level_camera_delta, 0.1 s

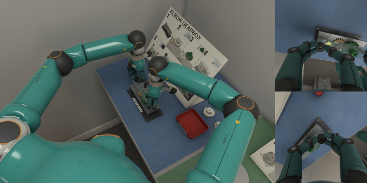R 63 792 510, -2 100 1, -26 0 -96, 16, tips 0 -17 145, 12 15 146, -12 17 146. L -10 791 645, -1 100 -1, 61 0 -79, 16, tips 0 17 144, 12 -16 146, -12 -17 146. Base. Camera 895, -1 81 58, 100 1 0

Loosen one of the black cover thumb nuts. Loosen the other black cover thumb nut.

R498500500501446500485t500519492i500485494m500485494 L500500500500446500485t500481492i500514495m500516494 B500500500
